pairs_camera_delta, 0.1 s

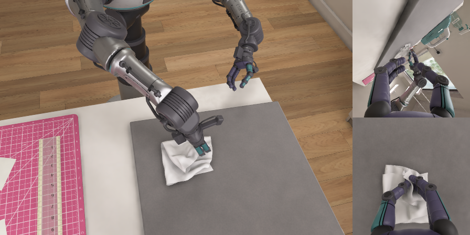R 64 71 692, 37 52 77, 28 73 -63, 0, tips 0 -5 97, 8 2 98, -8 4 98. L 163 -86 791, -29 91 -30, 64 -5 -77, 18, tips 0 15 96, 8 -14 97, -8 -14 97. Camera 1510, 3 -58 -82

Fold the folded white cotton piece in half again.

R: position x=+1 y=-5 z=+5 rotation rx=-0.4 ry=-3.0 rz=-1.8 thumb thumb_x=+0 thumb_y=+10 thumb_z=-5 index index_x=+0 index_y=-10 index_z=-5 middle middle_x=+0 middle_y=-8 middle_z=-3 | L: position x=+0 y=+0 z=+0 thumb thumb_x=+0 thumb_y=+0 thumb_z=+1 index index_x=+0 index_y=+0 index_z=+0 middle middle_x=+0 middle_y=+0 middle_z=+0
